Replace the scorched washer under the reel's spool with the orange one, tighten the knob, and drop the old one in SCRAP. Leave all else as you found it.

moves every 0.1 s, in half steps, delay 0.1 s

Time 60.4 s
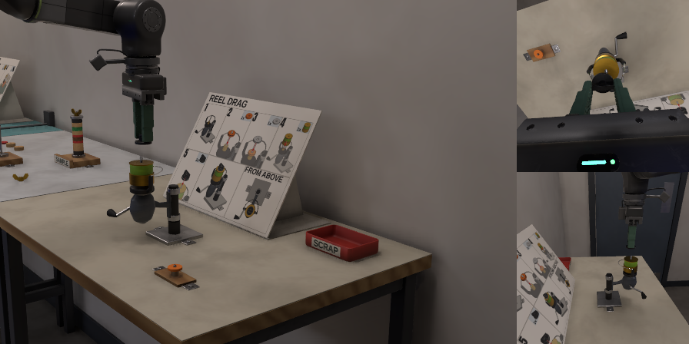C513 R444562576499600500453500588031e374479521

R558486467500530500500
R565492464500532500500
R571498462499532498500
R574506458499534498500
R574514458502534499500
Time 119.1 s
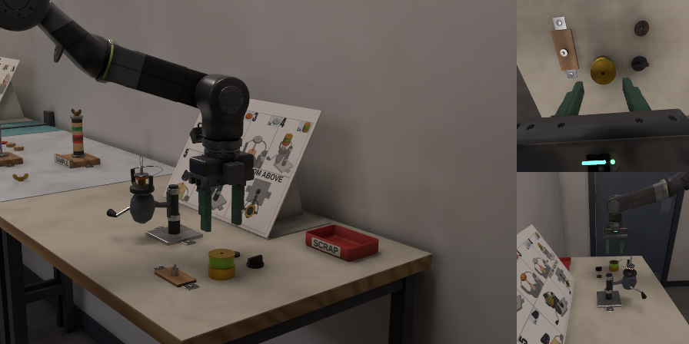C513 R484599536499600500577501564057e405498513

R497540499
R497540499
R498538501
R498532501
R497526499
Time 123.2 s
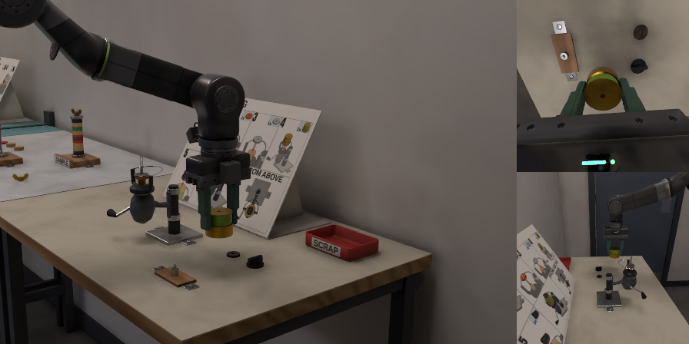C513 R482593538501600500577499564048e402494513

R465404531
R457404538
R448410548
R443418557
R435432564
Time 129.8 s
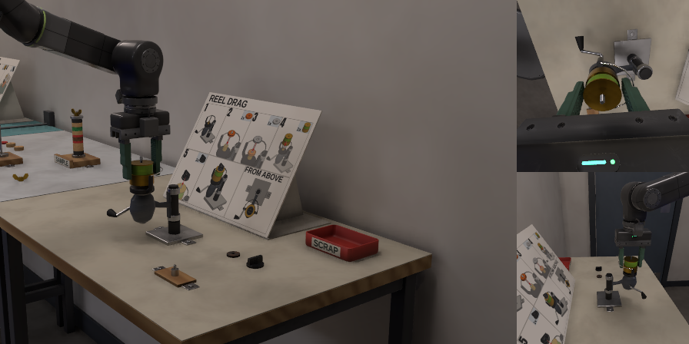C513 R441583578500600500577500564055e375483527

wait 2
R499490498
R499482498
R497470499
R497462497
R499454496
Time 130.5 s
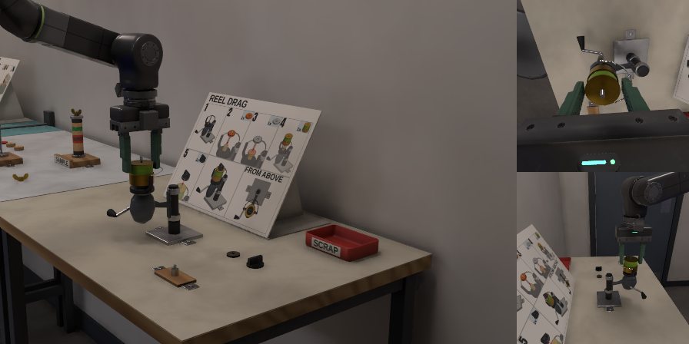C513 R440577579500600500577500564055e374481525

R502454495
R513462490
R526472485500500500497
R541476478
R551476471
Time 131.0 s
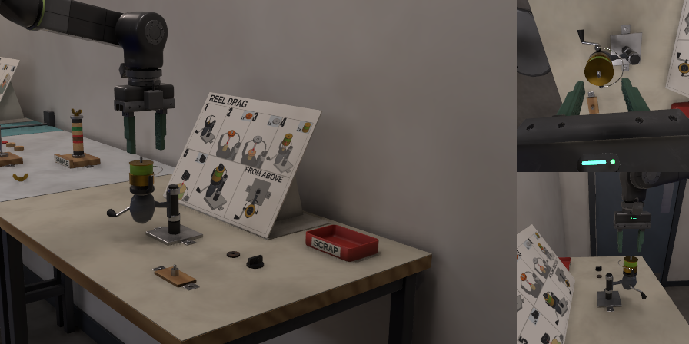C513 R446568576500600500577500564052e375481523

R562480465
R570484460500500500496
R578490457
R581498455
R585508454
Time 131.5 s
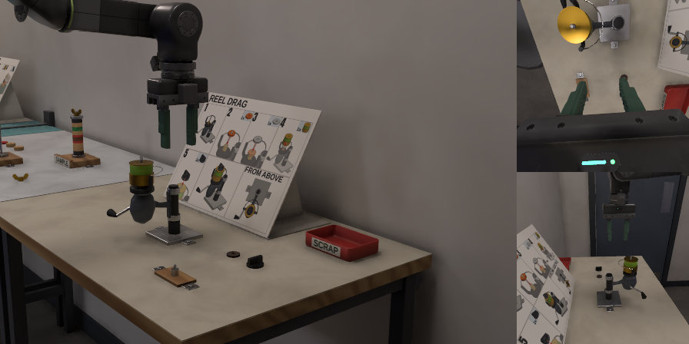C513 R465565566499600500577500564048e387487521

R586518451501500497496
R584532452
R581544455
R573560463500500500500
R562570467
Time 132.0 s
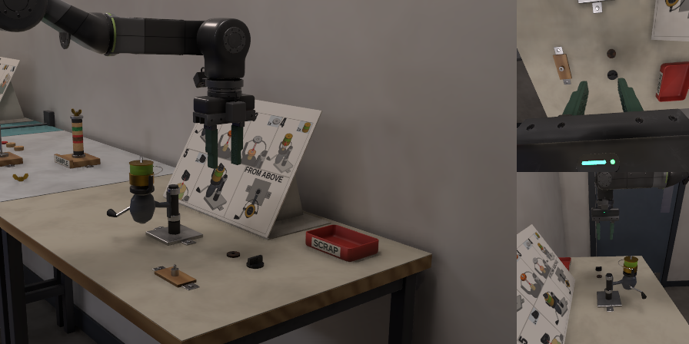C513 R488575555500600500577500564044e403500520

R549578472
R538582477499500498497
R528582483
R519578488
R512572491
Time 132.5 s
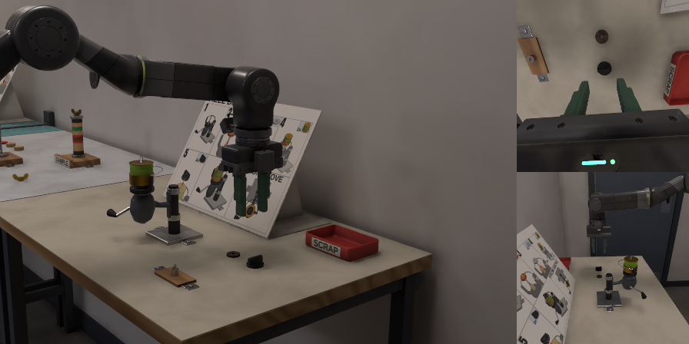C513 R498597550500600500577500564041e413514520

R506564493
R502554495
R501544497
R499536498
R497530499
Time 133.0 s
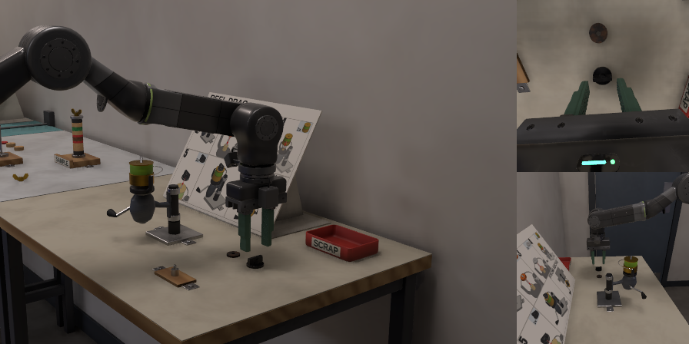C513 R499611549500600500577500564041e417520521

R497524499
R497520499
R497514499
R497508499
hold
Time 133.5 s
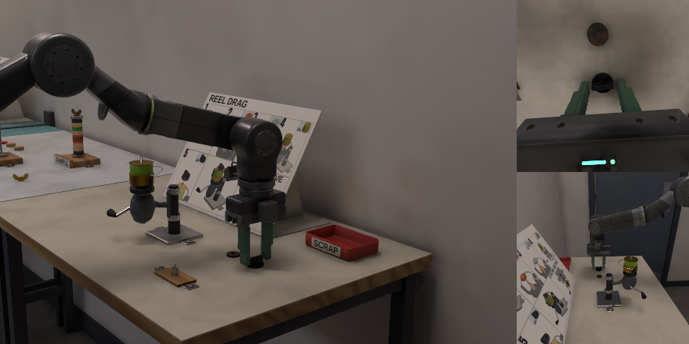C513 R499617549500600500577500564041e417522522

R499500498
hold
hold
R497498499500500500460
hold
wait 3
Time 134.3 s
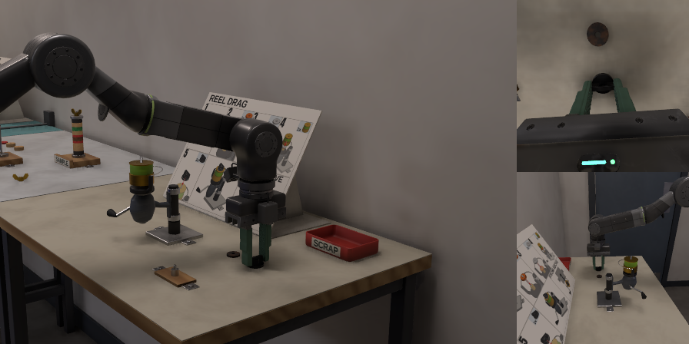C513 R499617549500600500577500564031e417522522

hold
R497492499
R497484499500498500500
R499474498500490500500
R500464500500482500500
R497452499502476499500
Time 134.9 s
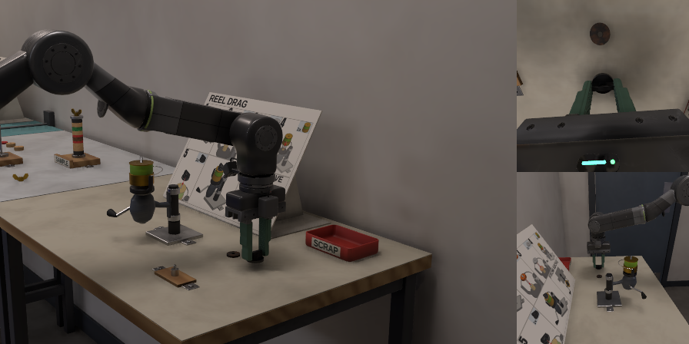C513 R499612549500600500572500569031e417520522

R494442500500474500500
R490434502500472500500
R489430504500470500500
R483424507500468500500
R478420509500468500500
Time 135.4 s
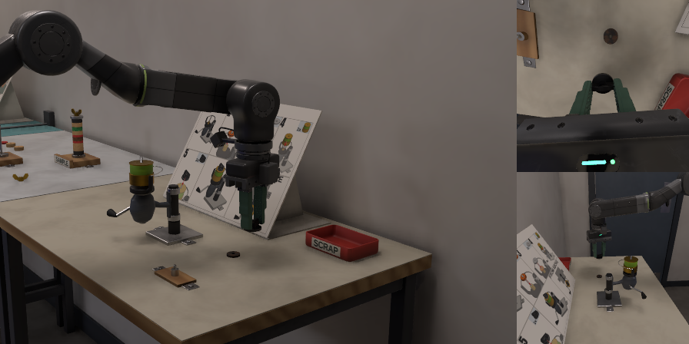C513 R497595550500600500551500586031e412511520

R470414512500468500500
R463414516500466500500
R455416522500464500500
R446420526501464502500
R436426529501466502500
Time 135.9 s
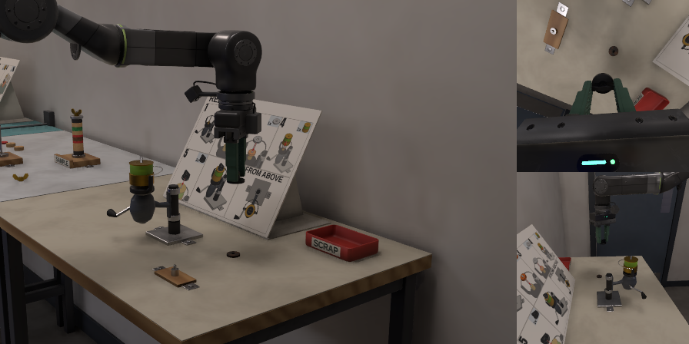C513 R486573555500600501521499598031e402498520

R431432531500466500500
R424442536500464500500
R420454538500464500500
R419468540500466500500
R419476540500466500500
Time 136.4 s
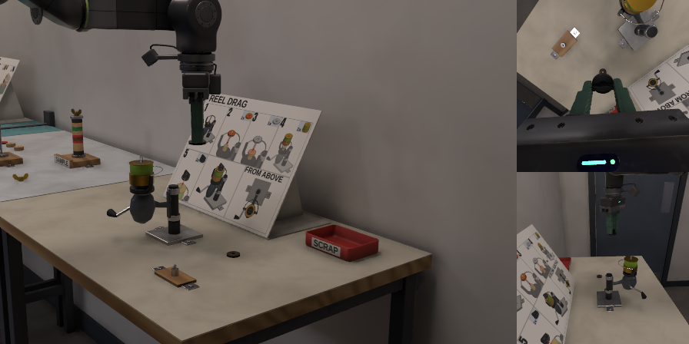C513 R466559565500600500488500599031e386485520

R421486539499466503500
R425496538501468502500
R430508536500470500500
R434514530500470500500
R445522524500470500500
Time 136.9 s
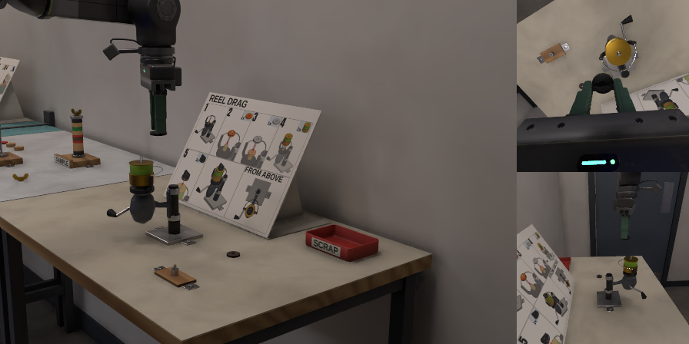C513 R447559575500600500460500592031e375479521

R458528519501472502500
R472532511501474502500
R483534505500478500500
R492528501502488499500
R497520499502496499500
